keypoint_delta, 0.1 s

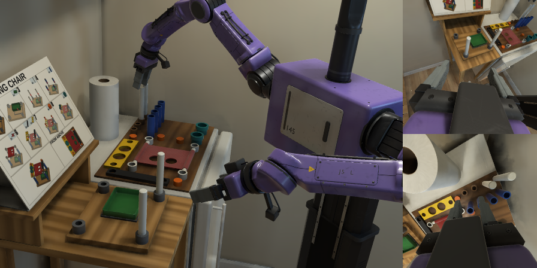R -187 670 1778, -24 96 11, 44 0 90, 42. L 68 595 940, -61 57 55, 67 0 75, 94. Base. Camera 1735, 3 44 90, 100 -7 0

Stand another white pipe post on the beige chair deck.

R496506552496499509504499504 L500500500 B500500500
